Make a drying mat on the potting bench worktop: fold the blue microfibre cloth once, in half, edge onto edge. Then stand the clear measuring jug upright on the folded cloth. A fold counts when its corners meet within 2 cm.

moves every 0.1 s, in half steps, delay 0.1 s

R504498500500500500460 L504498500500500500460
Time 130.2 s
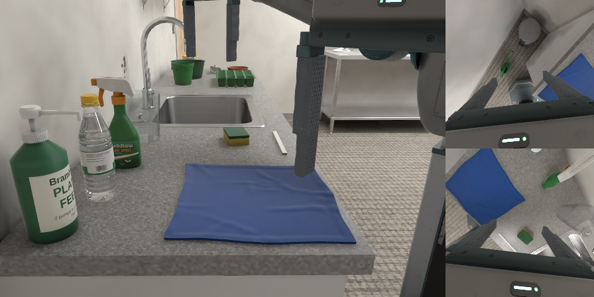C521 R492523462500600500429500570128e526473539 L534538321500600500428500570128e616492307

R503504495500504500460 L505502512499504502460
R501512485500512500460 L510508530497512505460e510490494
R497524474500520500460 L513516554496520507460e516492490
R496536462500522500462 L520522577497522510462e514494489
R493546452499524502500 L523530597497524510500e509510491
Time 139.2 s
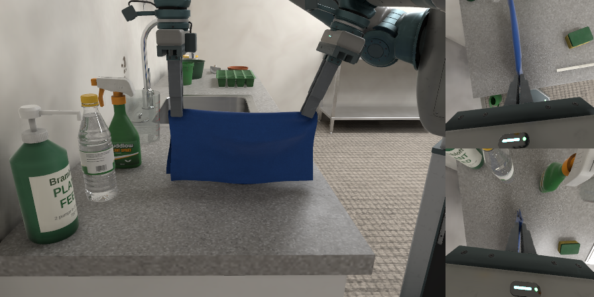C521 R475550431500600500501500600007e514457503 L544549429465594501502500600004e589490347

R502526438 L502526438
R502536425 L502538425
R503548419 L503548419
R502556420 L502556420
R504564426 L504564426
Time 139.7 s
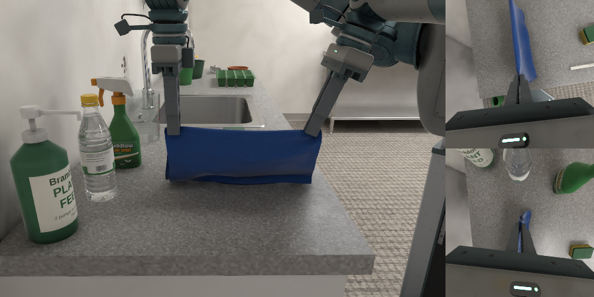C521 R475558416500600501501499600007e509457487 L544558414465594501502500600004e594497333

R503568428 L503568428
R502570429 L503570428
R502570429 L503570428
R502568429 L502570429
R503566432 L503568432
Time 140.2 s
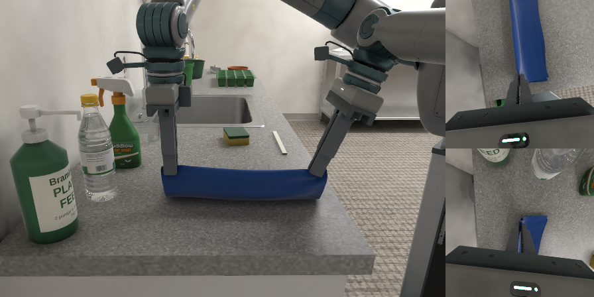C521 R475574401500600501502499600007e504463469 L544573398465594501502500600004e602507320

R503558437 L504560439
R503552445 L503550445
R502540456 L504540457
R503530468 L503530468
R503516481 L503518481
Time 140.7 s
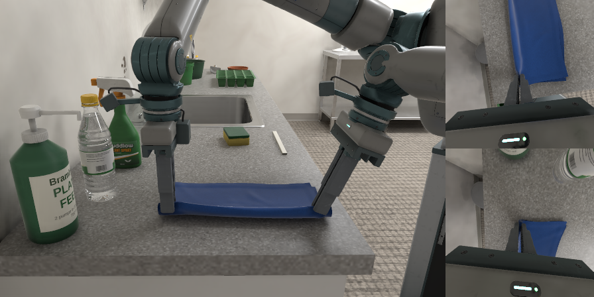C521 R475585390500600500501500600007e502470456 L544584387466594501502500600004e608514313

hold
hold
hold
R503498499500500500523 L503498499500500500526
hold
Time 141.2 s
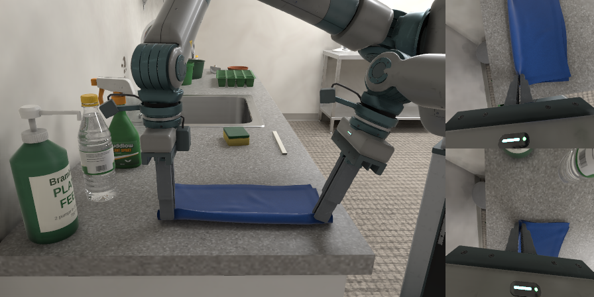C521 R475586389500600500501500600007e502471455 L544585386465594501502500600013e609515312

L504498497
R503496499
hold
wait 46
R504496497 L502496496
R504494493e495514497 L503494495
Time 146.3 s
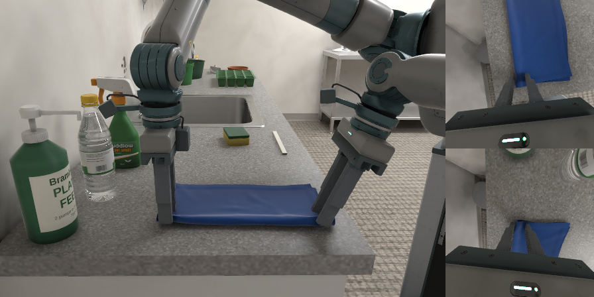C521 R475586388500600500501500600030e502471455 L544585386466594501502500600030e609515312

R503490486e493518496 L503490486
R503482490500500500525e494516504 L503482481
R498464513 L503462481
R495442542499502502500 L503440481
R493422568499510502500 L503420472
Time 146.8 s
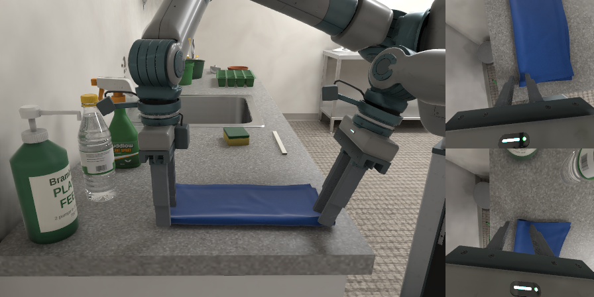C521 R475582388500600500502500600055e502470459 L544581383466594501502500600030e611511310

R492410588499518502500 L504410457
R493406595500526500500 L503408437
R494410602500532500500 L503414419
R495418607500536500500 L504428403
R497426617499538502500 L503440396
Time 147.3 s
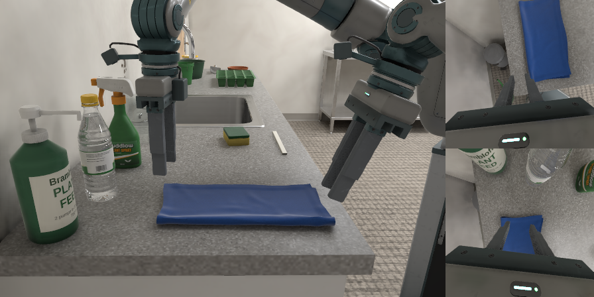C521 R472564407499600499518501598055e506461481 L544563371465594501502500600030e621500302

R498436624499540502500 L504450399
R497448631500542500500 L505458406
R495460634500542500500 L504464417
R493468635502544501500 L503470428
R488476635502544501500 L503476441
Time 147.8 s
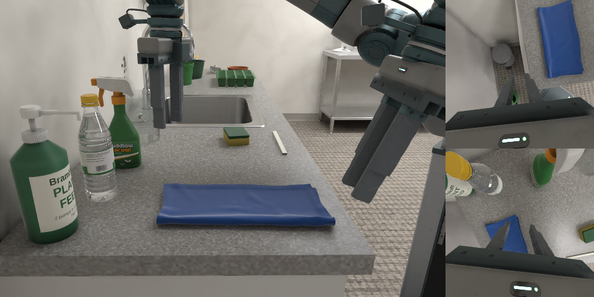C521 R471552434498600497546504589055e514460509 L545554350465594501502499600030e633497294

R485478636502544501500 L505482455
R480480638500544500500 L503488472
R477482639499544502500
R474482637501544503500
R469482637502544501500
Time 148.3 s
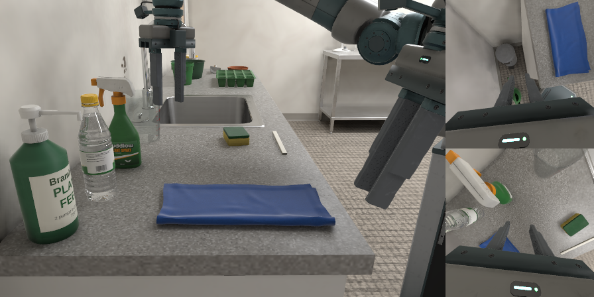C521 R466548462496600496572505570055e523469532 L544551343465594501502500600030e636496293

R466480635502544501500
R465482632502542501500
R467484629502542501500
R468488622502540501500
R469492610501540503500
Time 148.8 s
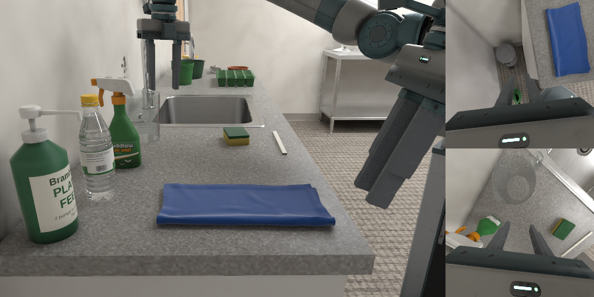C521 R458545489495600497589506544055e532471543 L544551343465594501502500600030e636496293

R475498595501536503500
R480506575501532503500
R488510555502524501500
R495506533502516501500
hold
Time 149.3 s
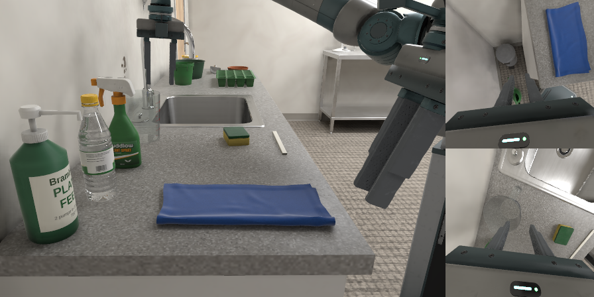C521 R453546506494600498597507522055e534471545 L544551343465594501502500600030e636496293

hold
R504496502502500501500
hold
R503498499
R503514499
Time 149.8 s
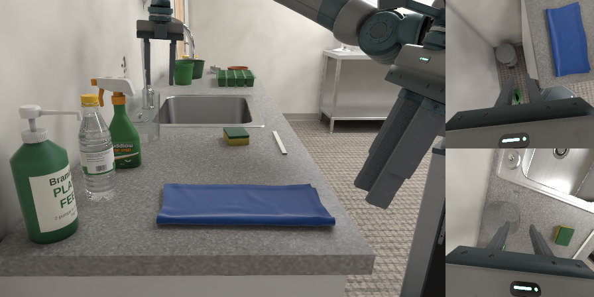C521 R453547508493600499598507520055e535471545 L544551343465594501502500600030e636496293

R500538500
R500560500
R498570499
R500566500
R500554500
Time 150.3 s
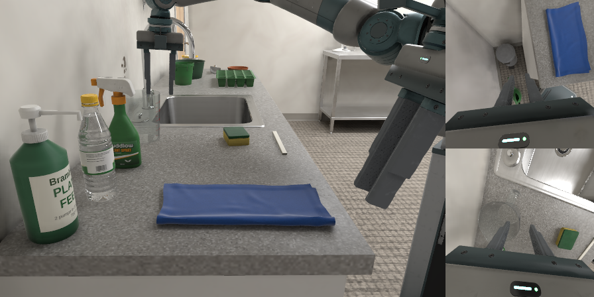C521 R452557508493600499598507520055e532475546 L544551343465594501502500600030e636496293

R502536501
R503518499
hold
R503498499499500502460
R504496502500500500460
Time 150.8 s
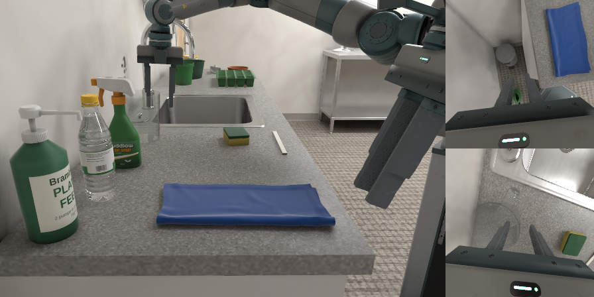C521 R452563507493600499598507521052e531477546 L544551343465594501502500600030e636496293

R504496502500500500463
hold
hold
R503488499
R503478499
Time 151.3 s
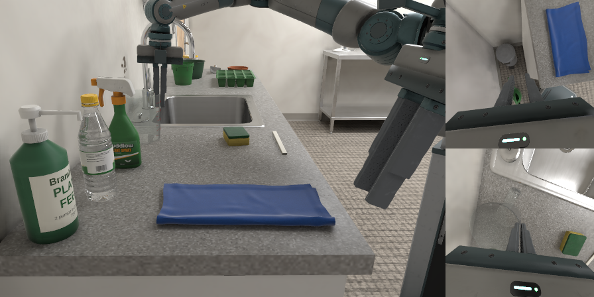C521 R452563508494600499598507521005e531477546 L544551343465594501502500600030e636496293

R503460499
R504446500
R504450500
hold
hold
